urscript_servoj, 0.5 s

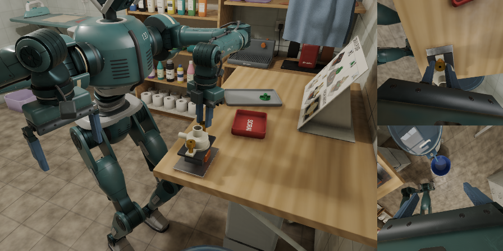R joints 114 75 -89 107 -76 111 -145, 382 -381 214, 0 0 -100, 0 -100 0, 110. L joints 97 18 -88 96 97 -93 163, 426 11 117, 0 -1 -100, 99 -11 0, 26. Torso joints 354. Base. Camera 857 -560 560, -55 64 -54, 76 65 0
servoj([1.9957, 1.3068, -1.5603, 1.8648, -1.3317, 1.9372, -2.5376]) # right
rq_move(0) # right
servoj([1.6875, 0.3060, -1.5319, 1.6779, 1.6913, -1.6221, 2.8367]) # left
rq_move(195) # left
set_torso([0.354])
set_base([0.000, 0.000, 0.0000])

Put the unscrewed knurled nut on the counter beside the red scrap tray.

servoj([1.9954, 1.3070, -1.5605, 1.8660, -1.3320, 1.9370, -2.5369]) # right
servoj([1.6982, 0.3233, -1.4972, 1.6879, 1.7095, -1.6602, 2.5795]) # left
rq_move(220) # left
